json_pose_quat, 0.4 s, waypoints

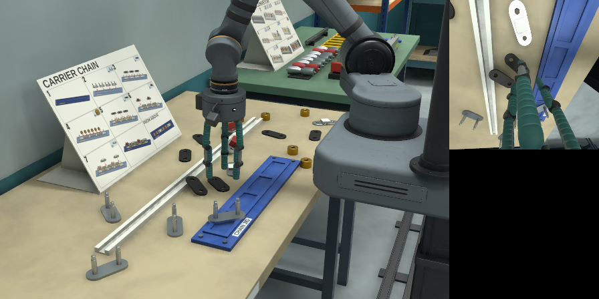R 422 -20 899, 1 1 -100, -64 -77 -1, 58. Base. Camera -92 1107 1471, 38 -84 -39, -91 -41 0
{"arm": {"position": [0.422, -0.020, 0.899], "rotation": [0.005, -0.941, 0.339, -0.002], "gripper": 0.058}, "base": [0.000, 0.000, 0.000]}

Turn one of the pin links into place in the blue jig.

{"arm": {"position": [0.331, 0.106, 0.938], "rotation": [0.005, -0.948, 0.320, 0.001]}}
